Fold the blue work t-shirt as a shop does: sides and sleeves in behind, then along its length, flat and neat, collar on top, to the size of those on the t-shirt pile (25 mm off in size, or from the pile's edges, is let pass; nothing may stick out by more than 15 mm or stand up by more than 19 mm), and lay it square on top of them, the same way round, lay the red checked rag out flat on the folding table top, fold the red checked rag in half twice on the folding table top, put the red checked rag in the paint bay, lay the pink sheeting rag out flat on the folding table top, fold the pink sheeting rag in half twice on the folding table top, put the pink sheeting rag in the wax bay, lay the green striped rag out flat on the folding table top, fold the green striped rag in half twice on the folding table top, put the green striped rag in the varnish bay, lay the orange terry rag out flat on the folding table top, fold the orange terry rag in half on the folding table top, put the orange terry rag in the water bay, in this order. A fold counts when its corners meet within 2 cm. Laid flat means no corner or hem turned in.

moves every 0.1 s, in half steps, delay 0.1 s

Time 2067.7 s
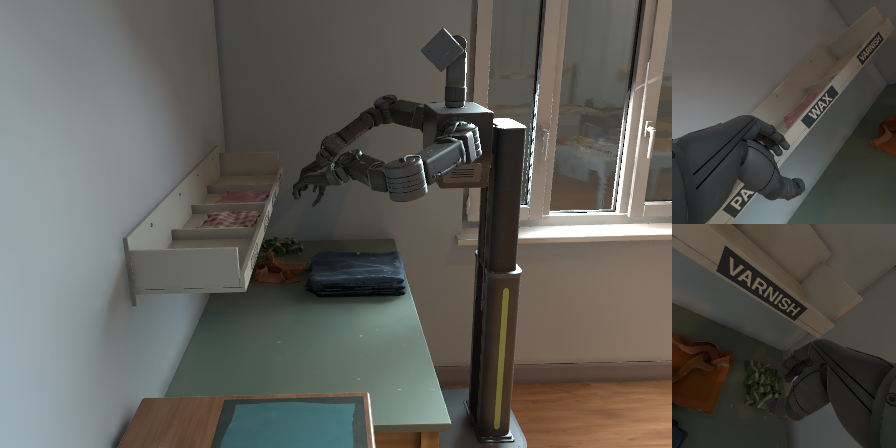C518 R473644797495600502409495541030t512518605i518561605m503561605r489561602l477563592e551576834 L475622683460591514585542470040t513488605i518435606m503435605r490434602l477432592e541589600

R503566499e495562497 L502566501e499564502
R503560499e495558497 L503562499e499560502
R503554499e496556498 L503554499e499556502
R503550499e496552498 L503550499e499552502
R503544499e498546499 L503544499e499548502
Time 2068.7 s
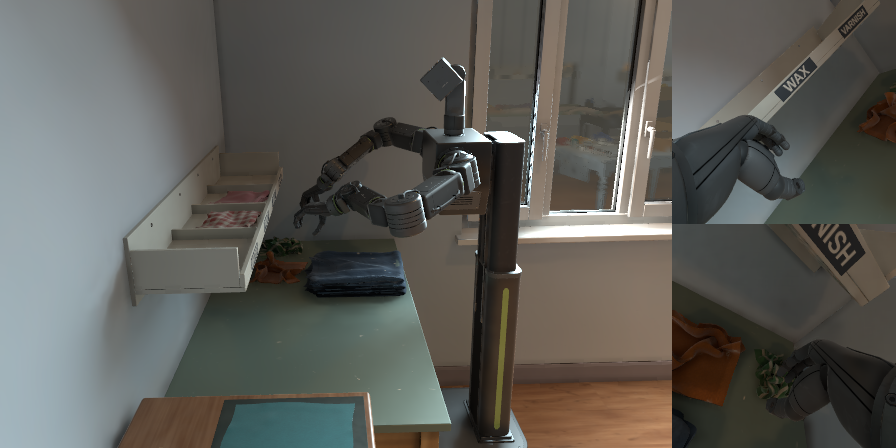C518 R473666798495600502409495541030t512518605i518561605m503561605r489561602l477563592e550598834 L475645683460591514585542470040t513488605i518435606m503435605r490434602l477432592e541611600

hold
hold
hold
hold
Rm500499500l500499500
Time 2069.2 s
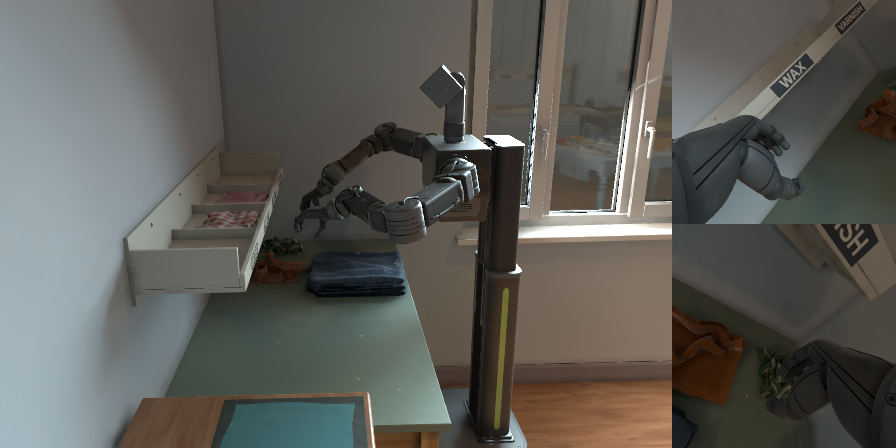C518 R472668798495600502409495541030t512518605i518561605m503561605r489561602l477563592e551600834 L475647683460591514585542470040t513488605i518435606m503435605r490434602l477432592e541612600

R496504503500498500500t500495500i500505500m500505500r500505500l500505500
R490508507500496500500
R481516513501494503500
R472522518501490503500
R461530522502488505500
R452532526502484505500
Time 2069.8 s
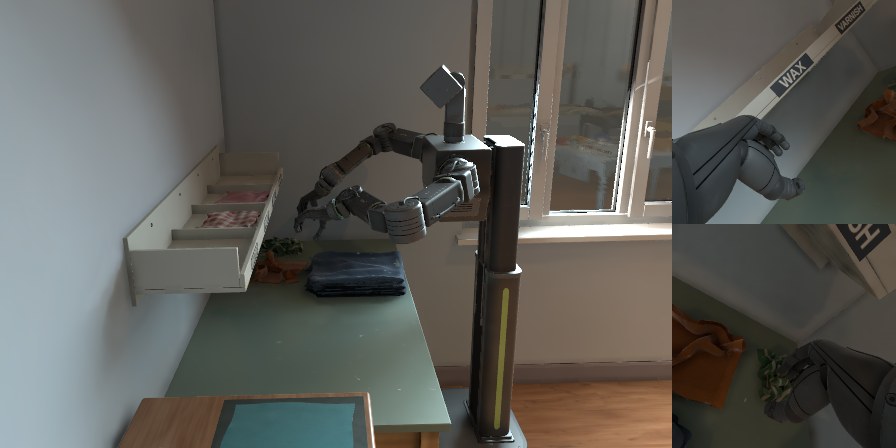C518 R468672800494600502407494537040t512514605i518566605m503566605r489566602l477568592e549601833 L475647683460591514585542470040t513488605i518435606m503435605r490434602l477432592e541613600

R446536530502484505500
R445536534502482505500
R445540534502482505500
R447540533501482507500
R447540533501484507500e465514475
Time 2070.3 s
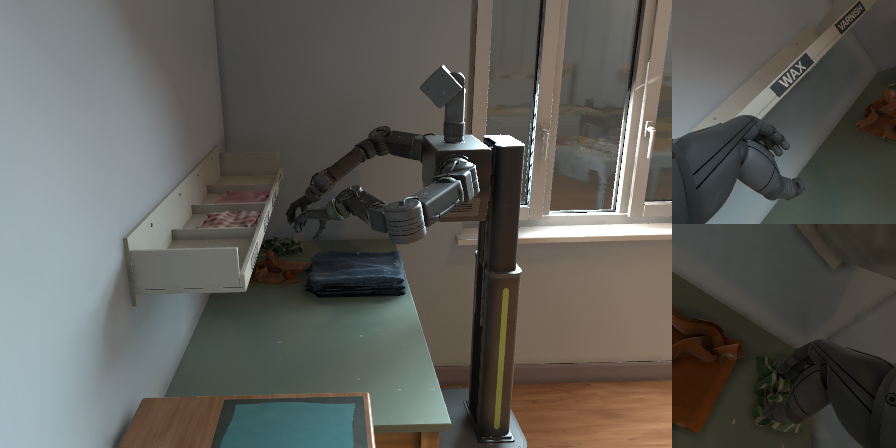C518 R456680807491600502404491525040t512514605i518566605m503566605r489566602l477568592e543604830 L475647683460591514585542470040t513488605i518435606m503435605r490434602l477432592e541613600

R450538532501484507500
R452534528502486505500
R456532524502486505500
R465526519502490505500
R476518513502492505500
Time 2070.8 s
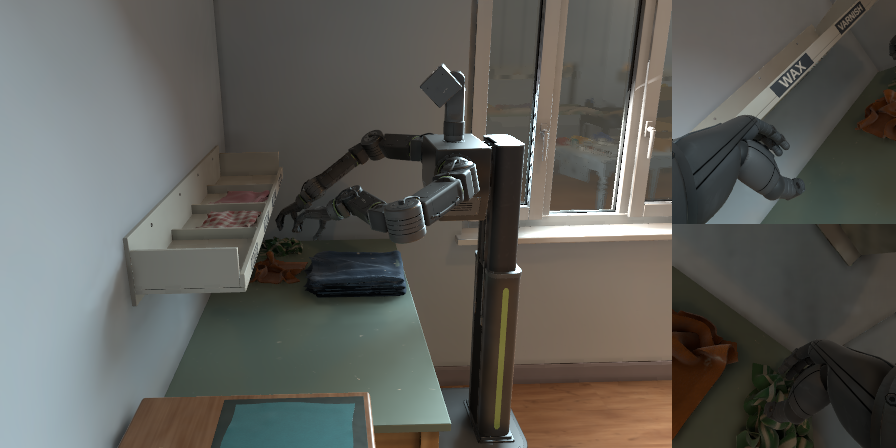C518 R446688812488599502402488514040t512514605i518566605m503566605r489566602l477568592e536607824 L475647683460591514585542470040t513488605i518435606m503435605r490434602l477432592e541612600

R488510507501496503500
hold
hold
R502498501
hold
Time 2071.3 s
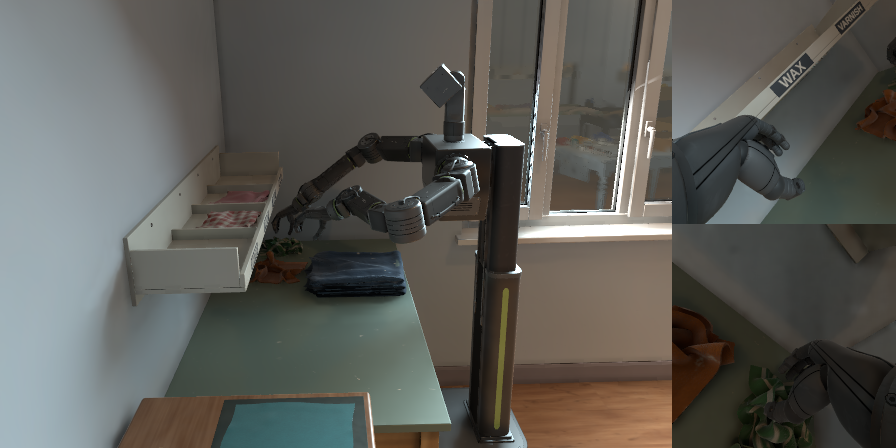C518 R444689814487599502402487513040t512514605i518566605m503566605r489566602l477568592e535609823 L475647683460591514585542470040t513488605i518435606m503435605r490434602l477432592e541612600

hold
R503502499e500510500 L502504501e497508501
R503516499e500524500 L502516501e497522501
R503534499e500540500 L503534499e499538502
R503548499e497552496 L503548499e499550502
R503554499e497554496 L501554498e499554502
R503548499e498550499 L503548499e499552502
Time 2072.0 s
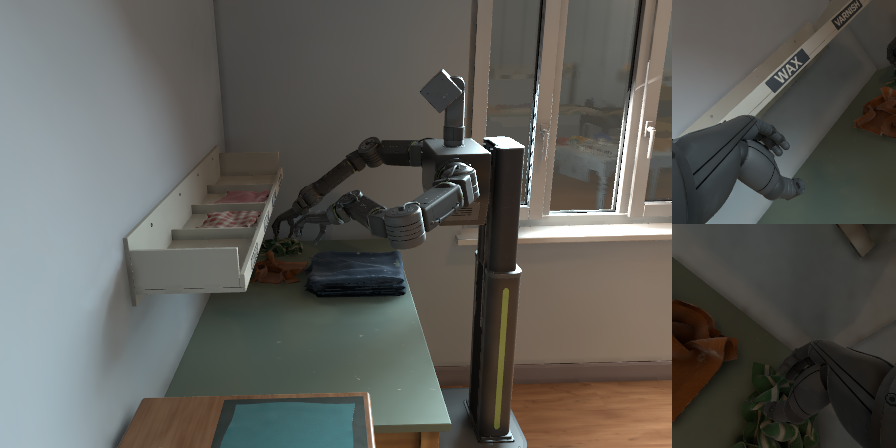C518 R444696814487599502402487513040t512514605i518566605m503566605r489566602l477568592e535616823 L475654684460591514585542470040t513488605i518435606m503435605r490434602l477432592e541619600

R503532499 L503532499
hold
hold
hold
B502498501
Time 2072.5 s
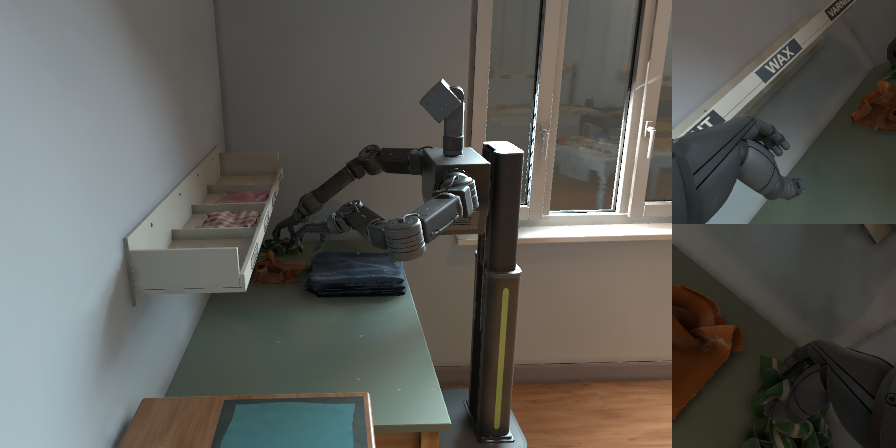C518 R444700814487599502402486513040t512514605i518566605m503566605r489566602l477568592e535620823 L475658684460591514585542470040t513488605i518435606m503435605r490434602l477432592e541624600

B509491508
B519480517
B528471524
B530469525
B525474521
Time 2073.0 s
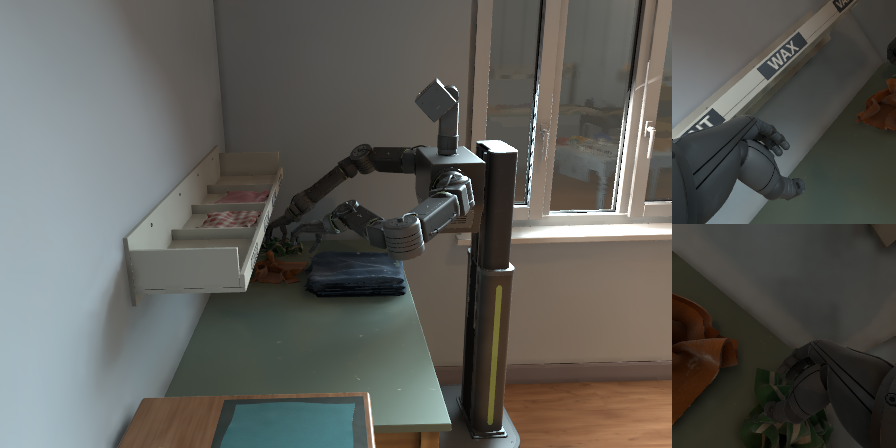C518 R430700814486599501401486508040t512514605i518566605m503566605r489566602l477568592e518620828 L468658685459591512587542474040t513488605i518435606m503435605r490434602l477432592e537624607

B513486512
hold
hold
hold
hold
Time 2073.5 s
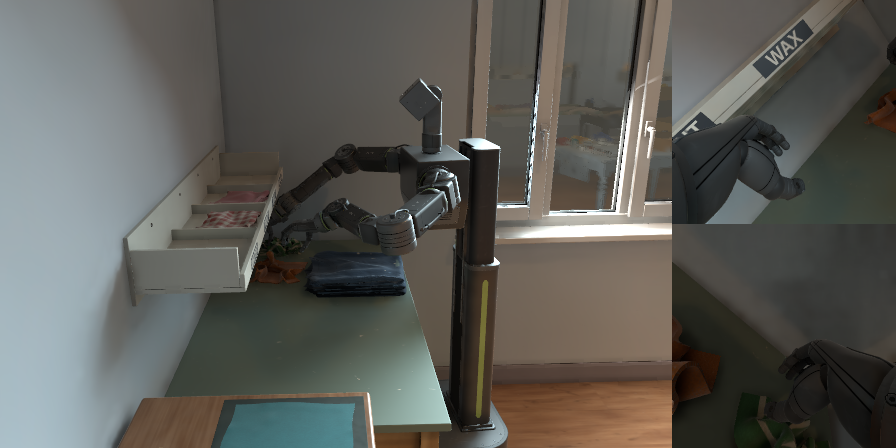C518 R423699813486599501401486504040t512514605i518566605m503566605r489566602l477568592e513620831 L465657686459590511587543477040t513488605i518435606m503435605r490434602l477432592e537624608

hold
hold
hold
hold
hold
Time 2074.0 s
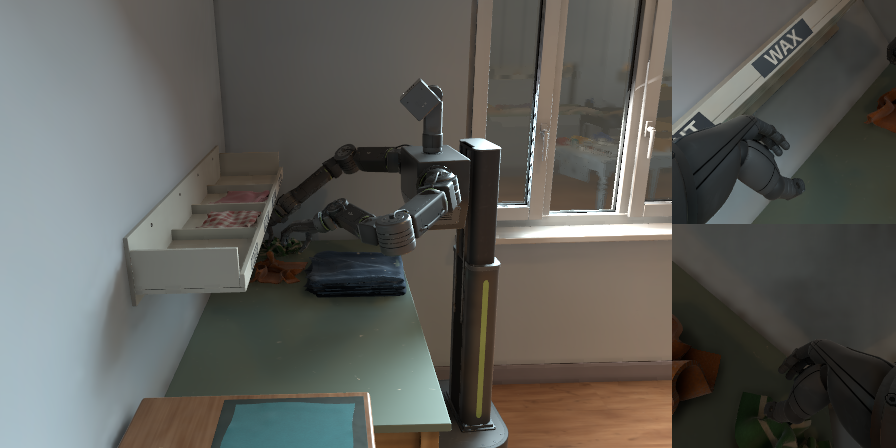C518 R422700814486599501401486505040t512514605i518566605m503566605r489566602l477568592e513620831 L464658687459591511588542477040t513488605i518435606m503435605r490434602l477432592e537624608

hold
hold
R503498499
Rt500503500i500499500m500499500r500499500
R503498499500498500500t500507500i500495500m500495500r500495500l500495500 L505498498
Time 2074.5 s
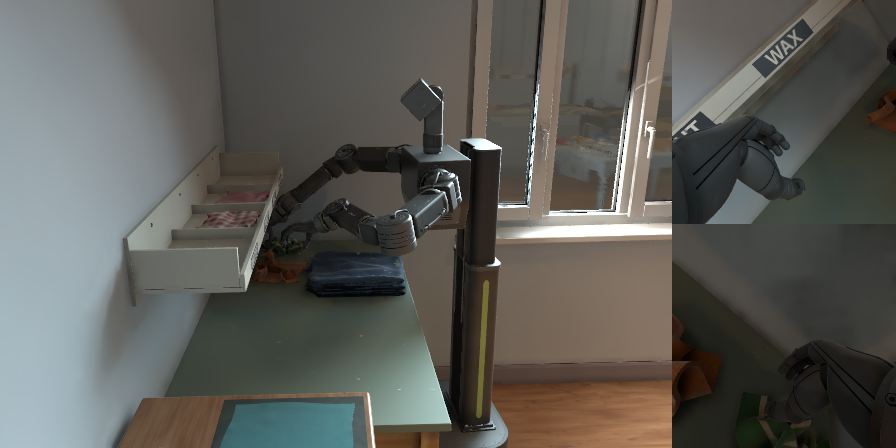C518 R422700814487599501401487505039t512514605i518566605m503566605r489566602l477568592e513620830 L464658687459591511588542477040t513488605i518435606m503435605r490434602l477432592e537624608

R503500499501496498500l500490500 L507498499
R503502499502490496500t500505500i500495500m500495500r500495500e494504495 L512498497
R504504500500484496500t500504500i500495500m500495500r500495500l500497500 L517496497
R504506500501478494500i500495500m500495500r500495500l500498500e493496490 L522496495
R506506501502474492500t501505499i500497500m500499500e488496488 L529494496
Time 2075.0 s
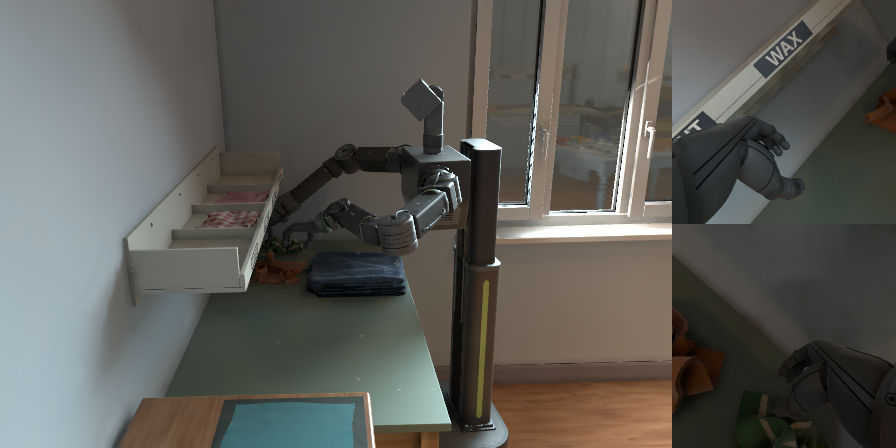C518 R423701814489599500401489498025t512521605i518559605m503559605r489559602l477559592e512620830 L465658686459591511588542477040t513488605i518435606m503435605r490434602l477432592e538624608

R504506500502472492500t500501500m500499500r500499500l500499500e495508491 L532494493
R505506498502470492500i500499500m500499500 L532494493
R505506498502470492500m500498500r500499500 L532494493
R507508499502468492500r500499500 L533494496
R505506498502470492500 L530494496
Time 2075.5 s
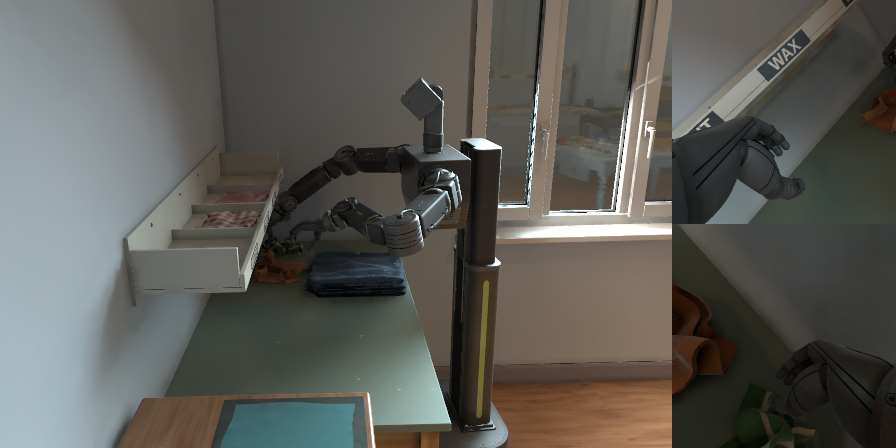C518 R423703814496600500403496476021t513523605i518556605m503556605r489556602l477558592e512624829 L472656685459591511588542477040t513488605i518435606m503435605r490434602l477432592e542623605

R505506498502474492500 L526494497
R505504498501478494500 L521496497
R504502500500484496500 L516498499
L512498499
hold
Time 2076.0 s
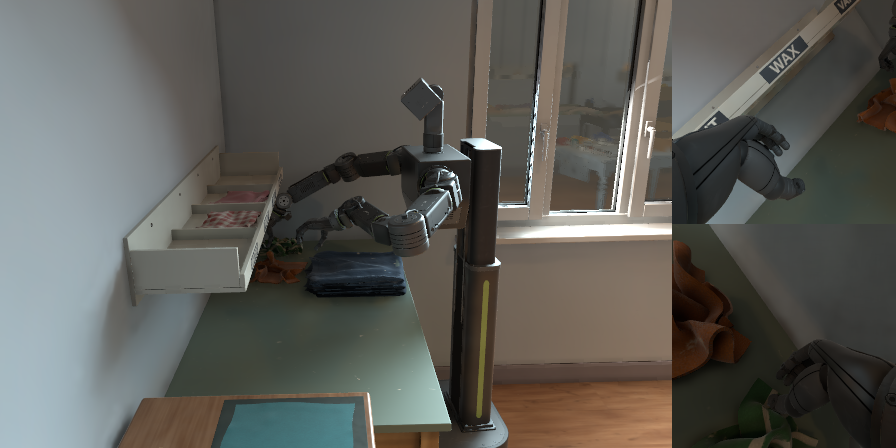C518 R424704814500600500407500462020t512523605i518556605m503556605r489556602l477558592e512629828 L476656685459591511588542477040t513488605i518435606m503435605r490434602l477432592e544623604

R503498499500498500500
R501498498
hold
hold
R504500495
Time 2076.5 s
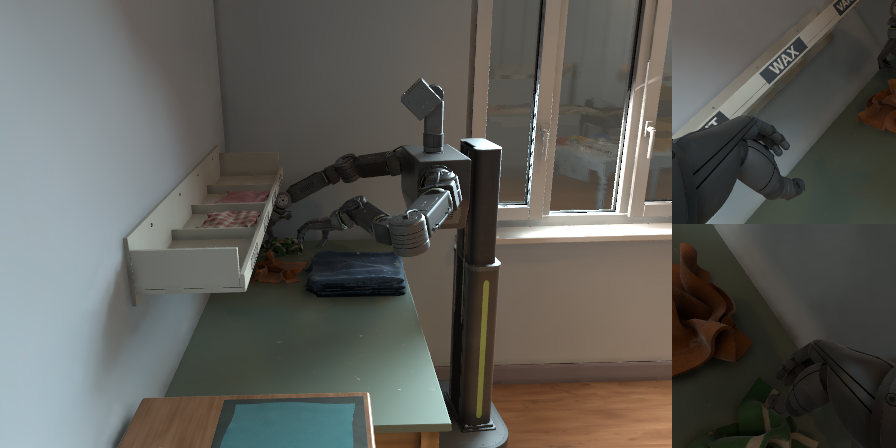C518 R424704814500600500408500461020t512523605i518556605m503556605r489556602l477558592e512629828 L476656685459591511588542477040t513488605i518435606m503435605r490434602l477432592e544623604

R505504494
R508510493
R508516493
R507524494
R504528495
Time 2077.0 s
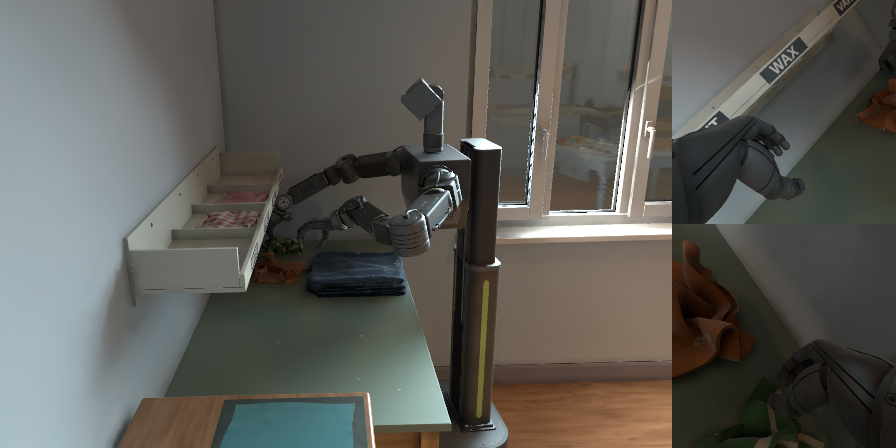C518 R425707813500600500408500461020t512523605i518556605m503556605r489556602l477558592e512630827 L476656685459591511588542477040t513488605i518435606m503435605r490434602l477432592e544623604

R504528497
R503526499
R503520499
R503514499
hold
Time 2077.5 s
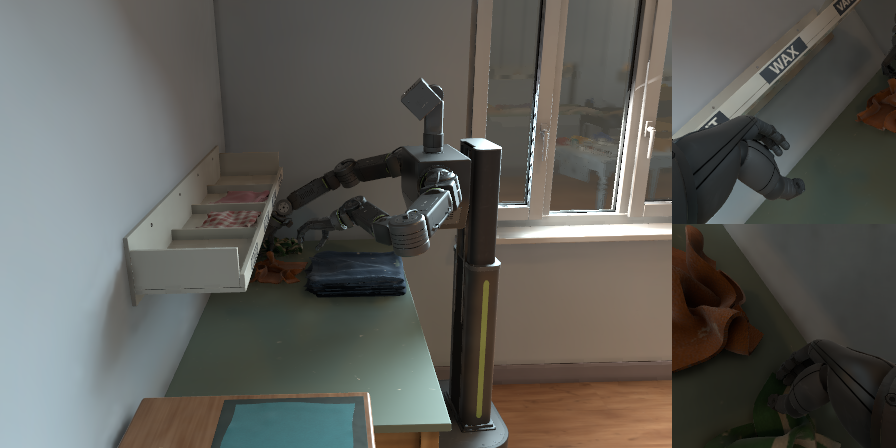C518 R425713813500600500408500461020t512523605i518556605m503556605r489556602l477558592e511634825 L476656685459591511588542477040t513488605i518435606m503435605r490434602l477432592e544623604

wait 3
R503500499
R503502499
R503504499
R503506499
hold
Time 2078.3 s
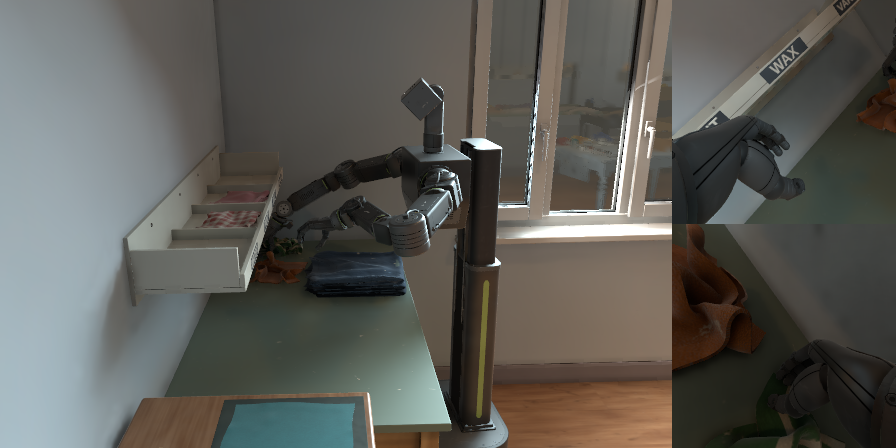C518 R425713813500600500408500462020t512523605i518556605m503556605r489556602l477558592e511635825 L476656685459591511588542477040t513488605i518435606m503435605r490434602l477432592e544623604

hold
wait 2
R500504500t500506500i500495500m500495500r500495500l500494500
hold
R498504499i500494500m500495500r500495500l500494500
R499506497t500506500i500494500m500494500r500495500l500494499
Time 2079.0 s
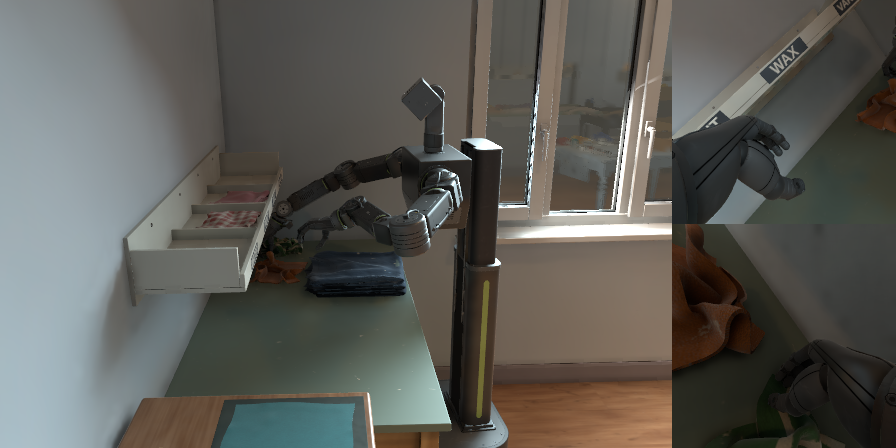C518 R424713813500600500408500462014t512526605i518552606m503552605r489552602l477553592e511635824 L476656685459591511588542477040t513488605i518435606m503435605r490434602l477432592e544623604

R499506497t500507500i500494500m500495500r500495500l500494500
R499504497i500494500m500494500r500495500l500494500
R499506497t501502499i500494499m500494499r500494500l500495500
Ri500494499m500494500r500495500l501494500
Ri500494499m500494500r500494500l501494500
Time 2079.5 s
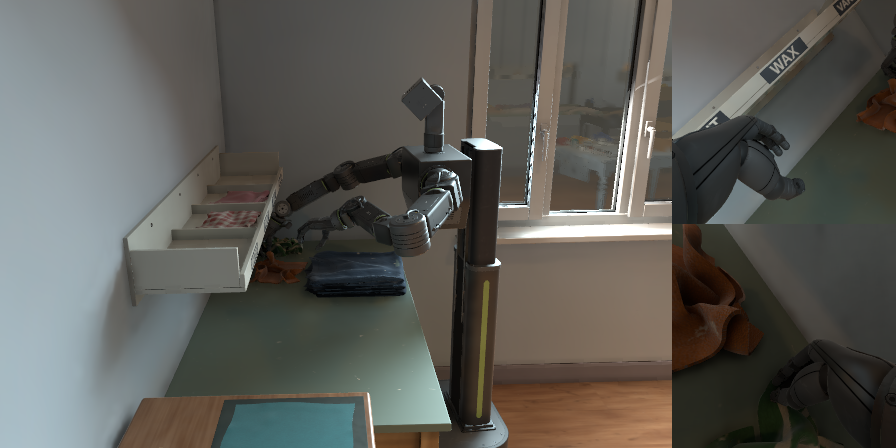C518 R423713812500600500408500462003t512528605i518542605m503544606r489543603l476544592e510636823 L476656685459591511588542477040t513488605i518435606m503435605r490434602l477432592e544623604

R503504499m501494500r500495500
Rt501511497i499498499m501498498
Rt502519494i499495498m501497497
Rt503525490i499492496m500496496
hold
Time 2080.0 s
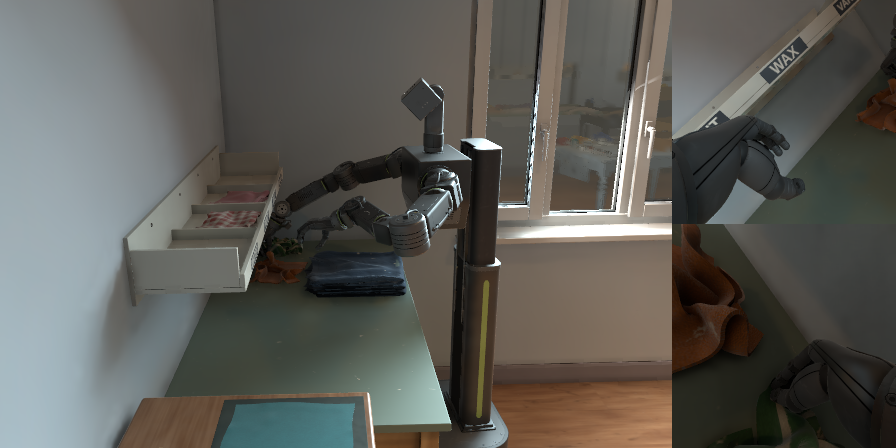C518 R423713812500600500408500462000t512533604i518540605m504541605r489539603l477539592e510636823 L476656685459591511588542477040t513488605i518435606m503435605r490434602l477432592e544623604

Rt503518492
Rt503513494i496493497m501496499
hold
hold
R503502499t503511495i498490495
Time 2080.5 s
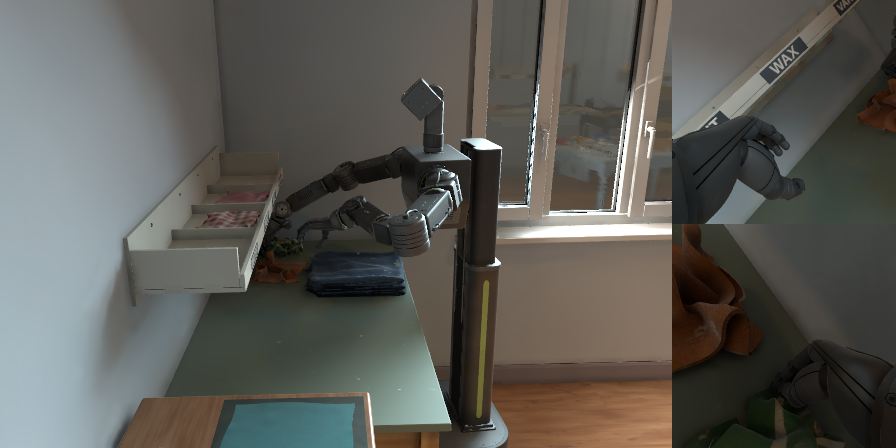C518 R423713812500600500408500462000t511542601i517539604m503539604r489539603l477539592e510636823 L476656685459591511588542477040t513488605i518435606m503435605r490434602l477432592e544623604

hold
hold
Rm500495498
Ri497492496
hold
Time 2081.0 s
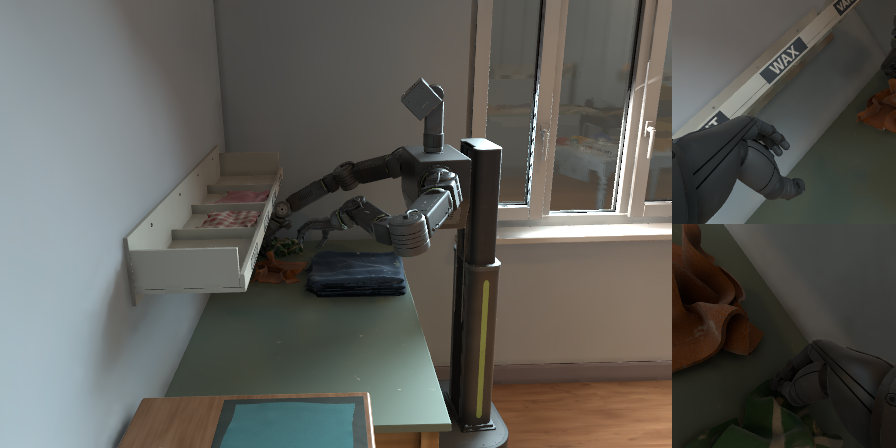C518 R423713812500600500408500462000t512543601i519538604m503538604r489539603l477539592e510636823 L476656685459591511588542477040t513488605i518435606m503435605r490434602l477432592e544623604

Rt503511495i497492496
Ri497491496
hold
Rt503511495
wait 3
Rm501496498
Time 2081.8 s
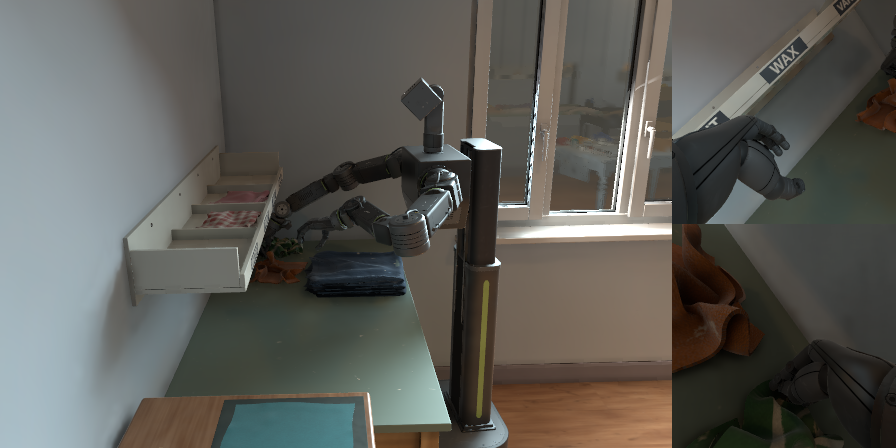C518 R423714812500600500408500462000t512545601i520537604m503537603r489538603l477539592e510636823 L476656685459591511588542477040t513488605i518435606m503435605r490434602l477432592e544623604

hold
hold
hold
hold
Rt503511495
hold
hold
Rm501496499
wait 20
R503496499
R503490499
R504484500
R504476500
